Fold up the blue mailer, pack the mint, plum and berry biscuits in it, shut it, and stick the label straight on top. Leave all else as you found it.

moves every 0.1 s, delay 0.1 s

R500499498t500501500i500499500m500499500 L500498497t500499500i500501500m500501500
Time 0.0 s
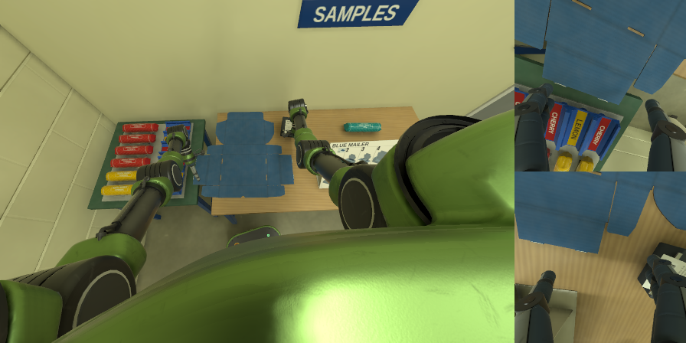C566 R553718388500600500470500595126t500425646i512574647m488574647e549634322 L413723353500600500530500405126t500575645i512426647m488426647e427625296

R491498501503496503500t500509500i500491500m500491500 L495495501504504500500t500497501i500503501m500503501
R476497505508490508500t500512500i500488500m500488500 L486491506511509499500t500488504i500509503m500509503
R462496509512484513500t500511500i500489500m500489500 L478487511517515499500t500496501i500503501m500503501
R454496511514481515500t500510499i500490499m500490499 L473485512520518499500t500489503i500509502m500509502
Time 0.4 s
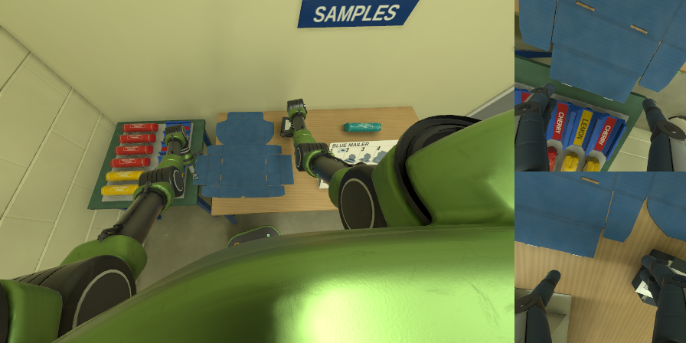C566 R547717389492599506462491592109t500436646i512562647m488562647e547637318 L409721355501600510521509403119t500568648i512432648m488432648e426632289

R451495512515479516500t500511500i500489500m500489500 L471483514521519499500t500503499i500498499m500498499
R450496514516479516500t500511500i500489500m500489500 L471484515521519499500t500495501i500504501m500504501
R450496514516478516500t500512500i500488500m500488500 L470484517521519499500t500504498i500497499m500497499
R449497515517478515500t500511500i500489500m500489500 L471485517522519499500t500496500i500503500m500503500
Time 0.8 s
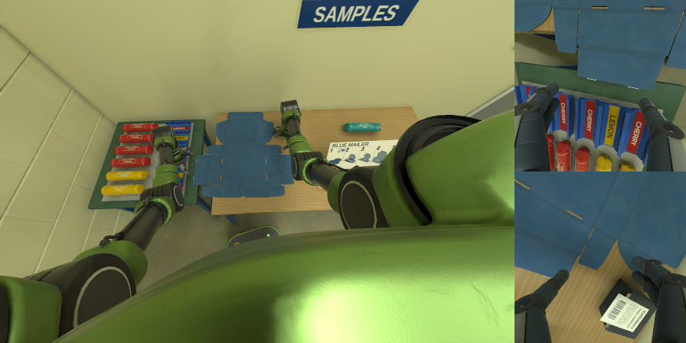C566 R529716395471594519444467576084t500449646i512550647m488550647e544640313 L400715362508594533500533406114t500565648i512434649m488434649e425638281

R449497515517478514500t500511500i500489500m500489500 L471485517522519499500t500492501i500507501m500507501
R449496515518478514500t500511500i500488500m500488500 L471485517522519499500t500505498i500496498m500496498
R449496514518478513500t500512500i500488500m500488500 L470484517522519499500
R449496514519478513500t500512500i500488500m500488500 L470485516522519499500t500510497
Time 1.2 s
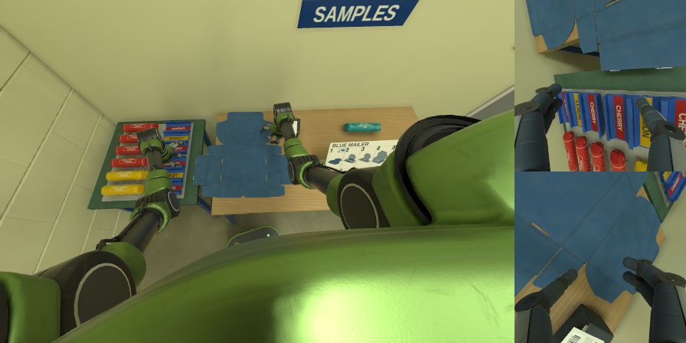C566 R511715401450582527435444551057t500462646i512536647m488536647e541642311 L390710369520583553480556419117t500567647i512433648m488433648e420639277

R456497512516482510500t500505499i500496499m500496499 L474486514519516500500
R472498508511488507500t500502500i500498500m500498500 L484491508512510500500
R489499503505495503500t500505499i500496499m500496499
Rt500513497i500490498m500490498
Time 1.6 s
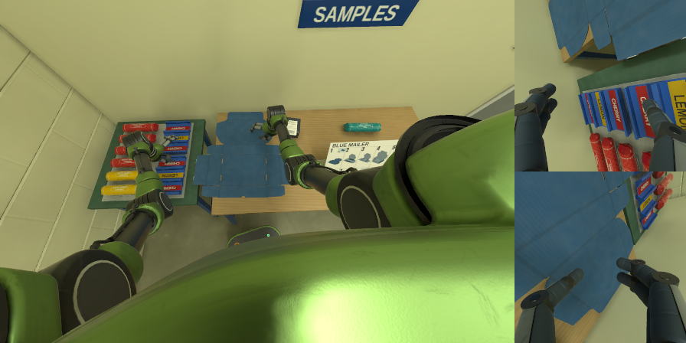C566 R500714405438573528433432531045t500469645i512531646m488531646e540641311 L384707373529573562470568434125t500571645i512430647m488430647e417638276

Rt500502500i500498500m500498500
Ri500500501m500500501
hold
R500499499
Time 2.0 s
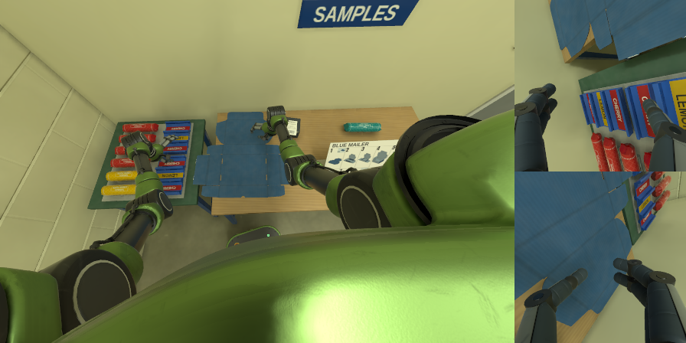C566 R499714405438573529434432530039t500472645i512528647m488528647e539641311 L384707373528573562470568434125t500571645i512430647m488430647e416638276

R500498498 L501499499
hold
hold
hold
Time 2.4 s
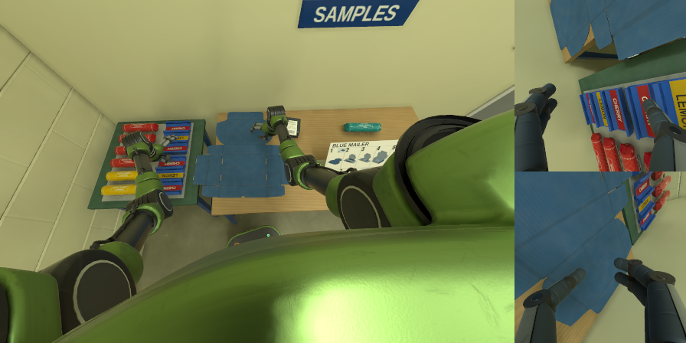C566 R500714404438573529434432531040t500471645i512528647m488528647e539642311 L384707373528573562470568434125t500571645i512430647m488430647e416639276

hold
B500502491
B500507476
B501512458
B501516445
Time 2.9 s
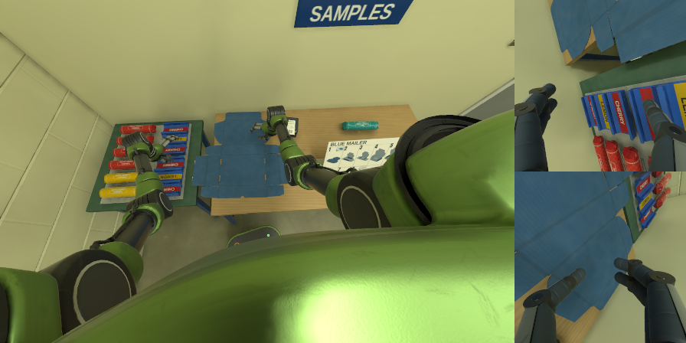C566 R499714404438573529434432531040t500471645i512528647m488528647e540641310 L384707373528573562470568434125t500571645i512430647m488430647e416639277

B501518437
B501518436
B502517440
B501514451
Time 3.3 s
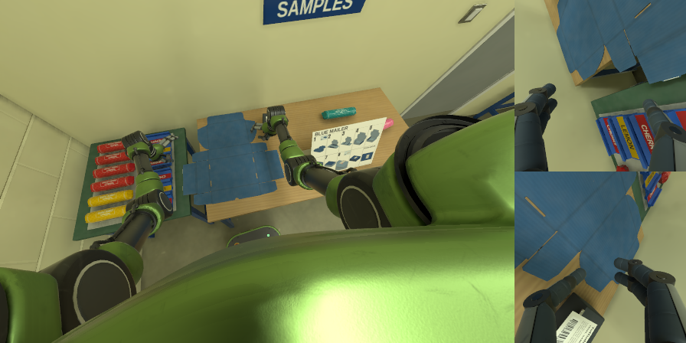C566 R500714404438573529434432531040t500471645i512528647m488528647e541642310 L384707373528573562470568434125t500571645i512430647m488430647e417639278

L501499499 B500509467
B500503485
hold
hold
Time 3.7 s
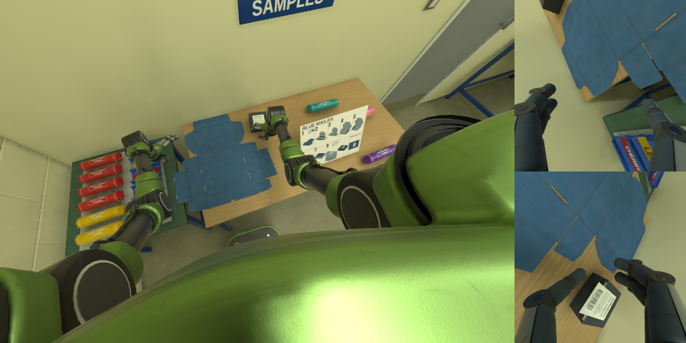C566 R500714404438573529434432531040t500471645i512528647m488528647e540642311 L384707373528573562470568434125t500571645i512430647m488430647e417639276

hold
hold
hold
hold
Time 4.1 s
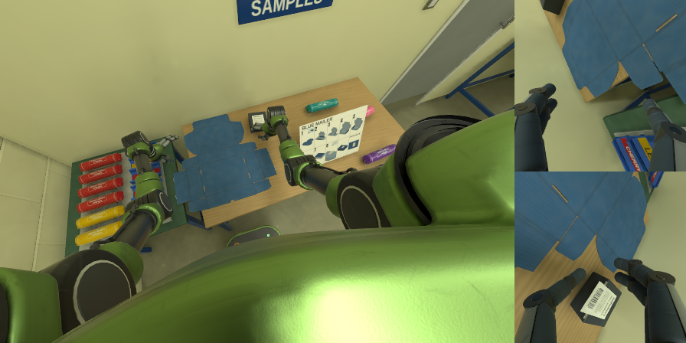C566 R500714404438573529434432531040t500471645i512528647m488528647e539642311 L384707373528573562470568434125t500571645i512430647m488430647e416639276

R500503499e499503503 L501503499e499503502
R501511499e499510503 L501511499e499510502
R501521499e499518503 L501521499e499518503
R501528499e499522504 L500528499e498522503
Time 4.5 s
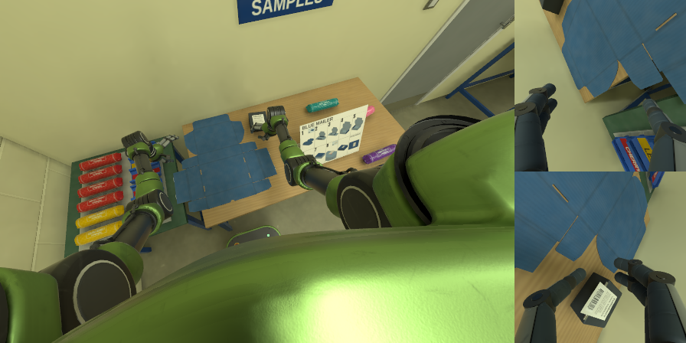C566 R500714404438573529434432531040t500471645i512528647m488528647e539642311 L384707373528573562470568434125t500571645i512430647m488430647e416640276

R500531499e499524504 L500530499e498523503
R500529499e499524504 L500529499e498524503
R500527499e499524503 L501527498e499524502
R501524499e499524502 L501524498e499524502
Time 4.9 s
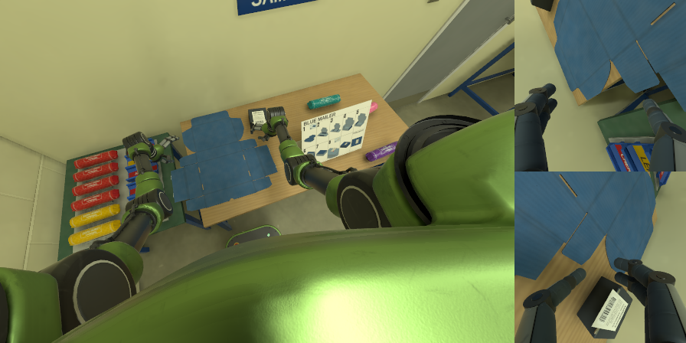C566 R500716404438573529434432531040t500471645i512528647m488528647e539642311 L384708373528573562470568434125t500571645i512430647m488430647e416639276

R501523499e499524502 L501523499e499524502
R501521499e500525501 L501521499e499524502
R501516498e500523501 L501516499e499522502
Re500514501 Le500514501
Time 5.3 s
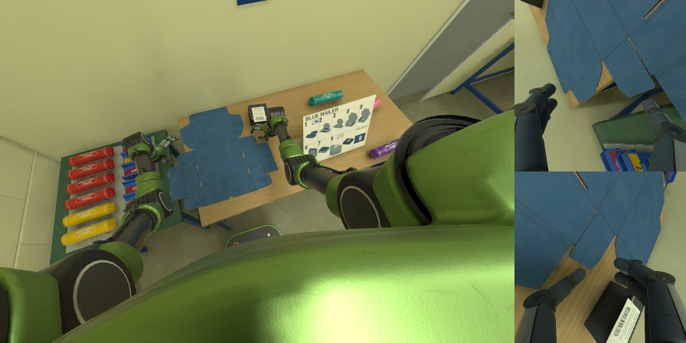C566 R500715404438573529434432531040t500471645i512528647m488528647e539642311 L384708373528573562470568434125t500571645i512430647m488430647e416640276

R500502499
L500499499
hold
hold
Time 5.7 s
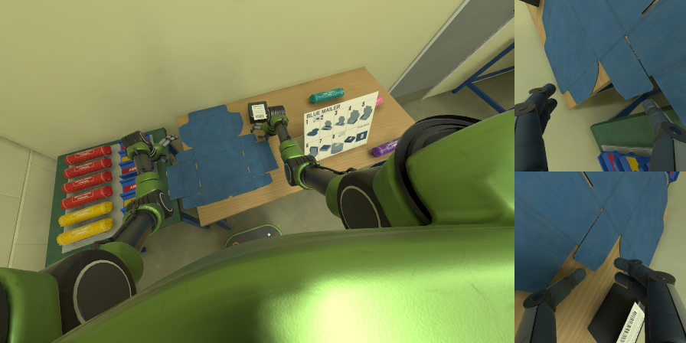C566 R500714404438573529434432531040t500471645i512528647m488528647e539641311 L384707373528573562470568434125t500571645i512430647m488430647e416639276

hold
L501500499
R501501499 L501502499
R501503499 L501504499
R501504499 L500505500
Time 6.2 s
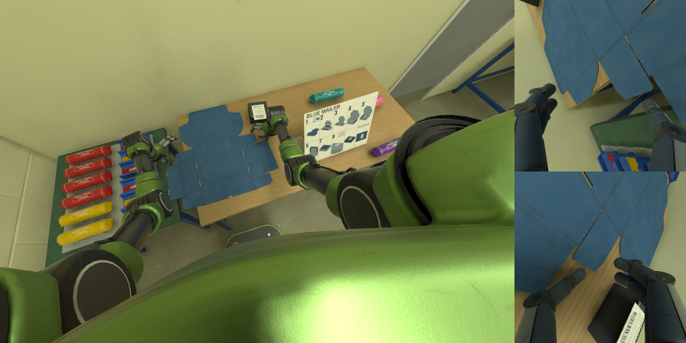C566 R500714404438573529434432531040t500471645i512528647m488528647e539641311 L384707373528573562470568434125t500571645i512430647m488430647e416639276

R501504499 L500506500
R501504499 L500506500
R501504499 L501506500
R500503499 L501506499
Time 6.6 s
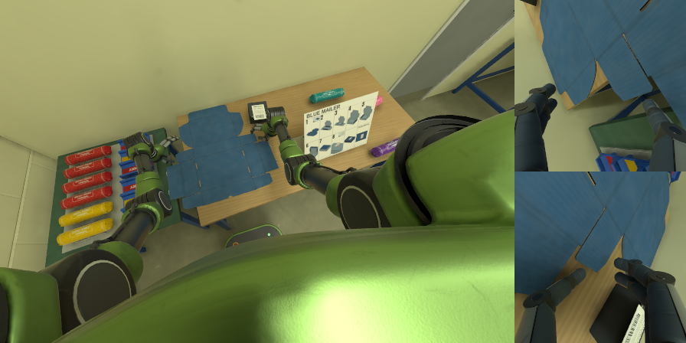C566 R500716404438573529434432531040t500471645i512528647m488528647e539641311 L384709373528573562470569434125t500571645i512430647m488430647e416638277

R500503499 L501506499
R500503499 L500506499
R501504499 L500506500
R501505499 L501506500
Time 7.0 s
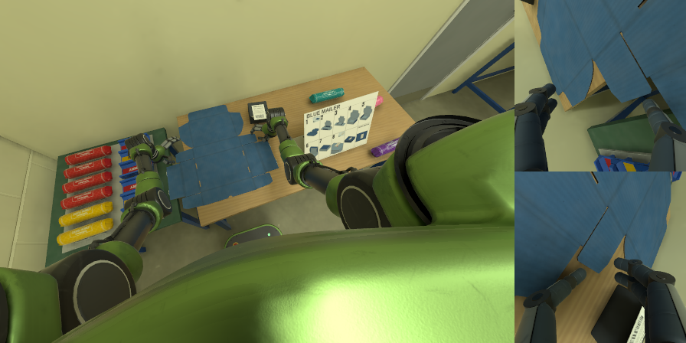C566 R500717405438573529434432530039t500472645i512528647m488528647e539641312 L384712373528573562470568434125t500571645i512430647m488430647e415637278

R500499499 L501498499
Rt500496501
L500495499
Rt500496501
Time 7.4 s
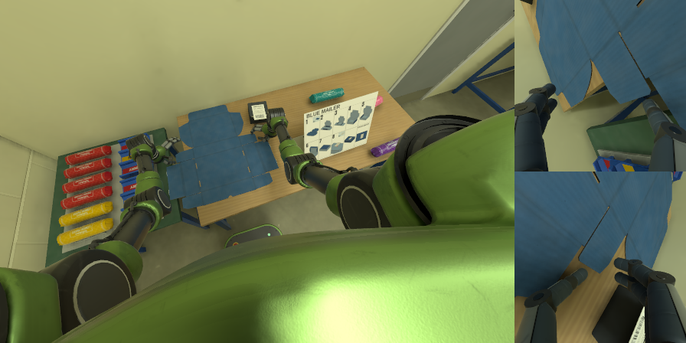C566 R500717405438573529433432531038t500472645i512528647m488528647e539641312 L384712373528573562470568434125t500571645i512430647m488430647e416637277

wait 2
R501500496 L503500498
R500500492t500496501 L505500496500501500500
R499500489 L507501495
R499500487 L508501493
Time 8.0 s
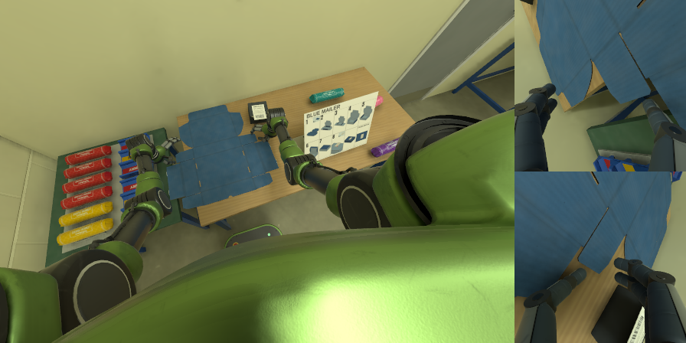C566 R500717403438573529434432531039t500471645i512528647m488528647e540642310 L385712373529573562469568434125t500571645i512430647m488430647e416638276

R502501484 L508501487
R505501481 L508499482
R507501478 L508499477
R508501476 L509499475
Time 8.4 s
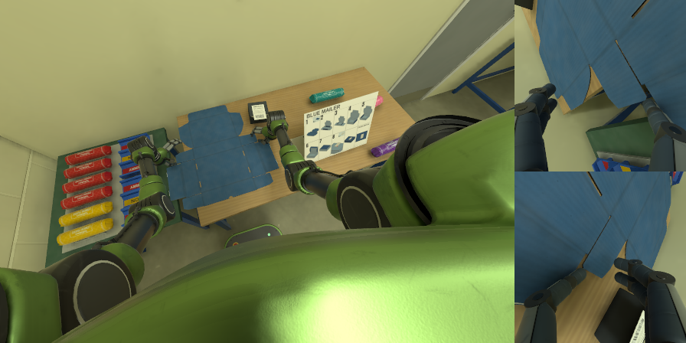C566 R500717399438573529434432530039t500472646i512528647m488528647e541646304 L387712369529573562469568434125t500571645i512430647m488430647e420642271

R509501474 L510499473
R510501472 L511500470
R511501468t500495501 L512500466
R512501465 L513500463
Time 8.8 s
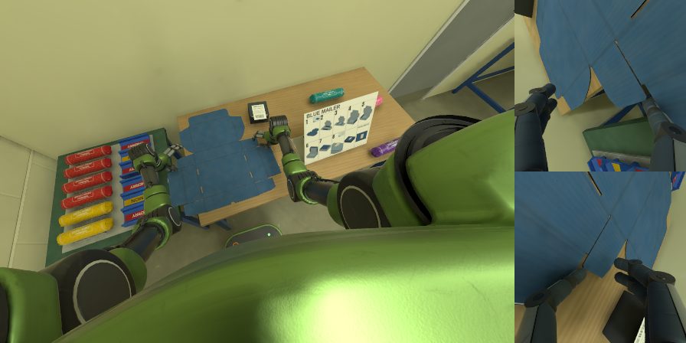C566 R503717390438573529433432530039t500472646i512528647m488528647e543650294 L390712360529573562469568434125t500571645i512430647m488430647e424648261

R513501462 L514499460500500500500
R514501461 L514499459
R514501461 L514499459
R514501462 L514500460
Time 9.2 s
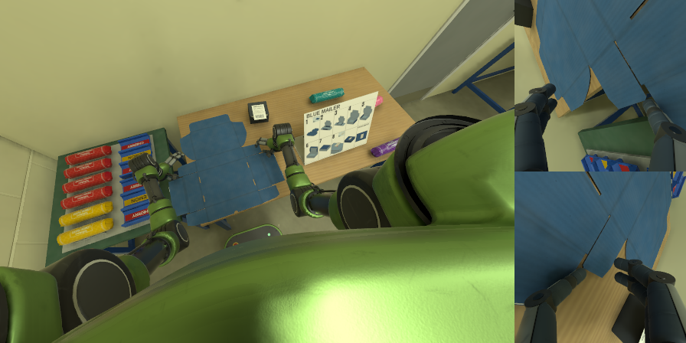C566 R508717377438573529433432530039t500471646i512528647m488528647e546654281 L395712345528573562469568434125t500571645i512430647m488430647e431653249

R513501462t500495500 L515500460
R513501462 L515500460
R512501464 L514500462
R511501467 L512499466
